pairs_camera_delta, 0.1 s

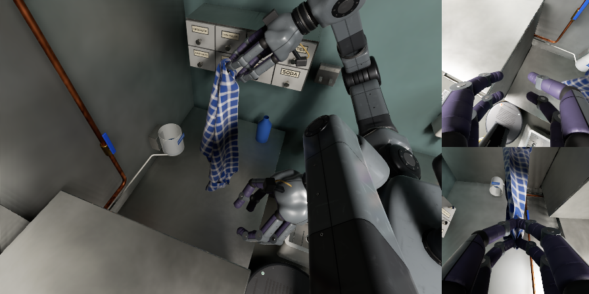R 44 -211 602, -70 32 64, -22 75 -62, 0, tips 22 -5 177, 22 8 178, -22 9 176, -22 -10 177. L 65 171 540, -63 53 57, -7 -77 63, 46, tips 22 33 176, 22 -33 176, -22 -33 176, -22 33 176. Camera 1078, 1 -64 -77

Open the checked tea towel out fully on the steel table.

R: position x=+0 y=+0 z=+0 rotation rx=+0.0 ry=+0.0 rz=+0.1 grip=+1 thumb thumb_x=+0 thumb_y=+27 thumb_z=-16 index index_x=+0 index_y=-40 index_z=-25 middle middle_x=+0 middle_y=-36 middle_z=-21 ring ring_x=+0 ring_y=+37 ring_z=-22 | L: position x=+0 y=+0 z=+0 grip=+1 thumb thumb_x=+0 thumb_y=+0 thumb_z=+0 index index_x=+0 index_y=+0 index_z=+0 middle middle_x=+0 middle_y=+0 middle_z=+0 ring ring_x=+0 ring_y=+1 ring_z=+0
